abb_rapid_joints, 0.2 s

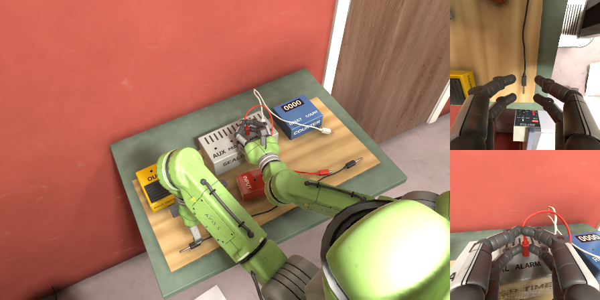R joints -41 5 24 62 87 58 -24, 653 47 119, 98 -15 -15, -15 -99 0, 0, tips 18 -10 145, 18 1 141, -18 12 145, -18 -11 145. L joints 16 -25 81 58 62 -150 45, 447 306 106, 0 0 -100, -100 0 0, 30, tips 18 23 147, 18 -23 147, -18 -22 147, -18 23 147. Torso joints 742. Base. Camera 25 379 956, 56 -23 -80, -47 -88 -8
T_ROB_R: MoveAbsJ [-40.7,4.7,23.8,62.4,86.6,58.4,-24.1], vmax, fine, tool0;
T_ROB_R: g_MoveTo 0.0;
T_ROB_R: Set_thumb [18.0,-10.3,145.1];
T_ROB_R: Set_index [18.4,1.1,140.6];
T_ROB_R: Set_middle [-18.4,12.3,145.2];
T_ROB_R: Set_ring [-18.4,-10.8,145.2];
T_ROB_L: MoveAbsJ [16.4,-24.8,80.6,57.6,61.6,-149.9,45.3], vmax, fine, tool0;
T_ROB_L: g_MoveTo 29.8;
T_ROB_L: Set_thumb [18.1,22.8,146.8];
T_ROB_L: Set_index [18.4,-23.0,146.7];
T_ROB_L: Set_middle [-18.4,-22.4,146.5];
T_ROB_L: Set_ring [-18.4,23.1,146.5];
Set_torso [741.8];
Set_base [0.0,0.0,0.0];

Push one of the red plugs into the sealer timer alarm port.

T_ROB_R: MoveAbsJ [-40.8,4.5,24.1,62.6,87.1,58.6,-24.8], vmax, fine, tool0;
T_ROB_R: Set_thumb [18.1,13.1,130.8];
T_ROB_R: Set_index [18.4,-23.1,124.4];
T_ROB_R: Set_middle [-18.4,-25.6,121.3];
T_ROB_R: Set_ring [-18.4,26.1,121.7];
T_ROB_L: MoveAbsJ [16.4,-24.9,80.6,57.6,61.6,-149.9,45.3], vmax, fine, tool0;
T_ROB_L: g_MoveTo 29.7;
T_ROB_L: Set_index [18.4,-23.1,146.7];
T_ROB_L: Set_middle [-18.4,-22.8,146.7];
T_ROB_L: Set_ring [-18.4,22.5,146.5];
Set_base [0.1,0.0,0.0];
